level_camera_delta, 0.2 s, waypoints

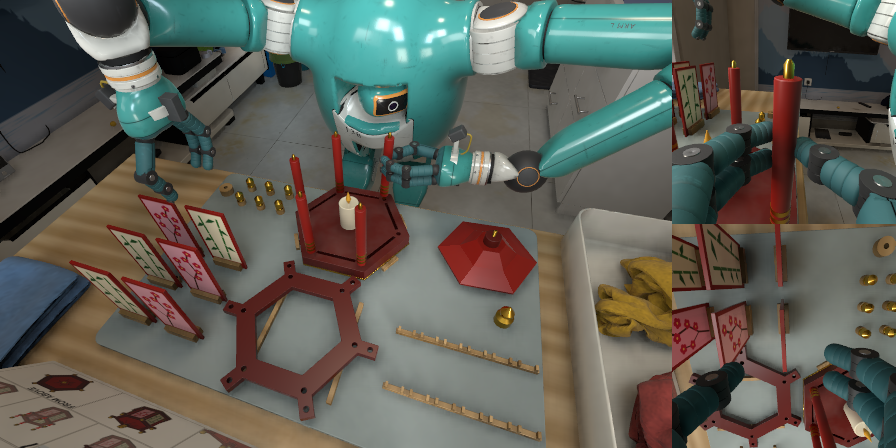R -248 320 401, 0 100 0, 33 0 95, 60, tips 0 -39 145, 12 38 147, -12 38 147. L 76 413 530, -95 6 29, 29 -1 96, 11, tips 0 15 145, 12 -13 146, -12 -14 146. Base. Camera 1340, -5 74 67, 100 7 0

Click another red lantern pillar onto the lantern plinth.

R499501500500501500501t500500500i500500500m500500500 L500502500500500502490t500475487i500522489m500521490 B500501500
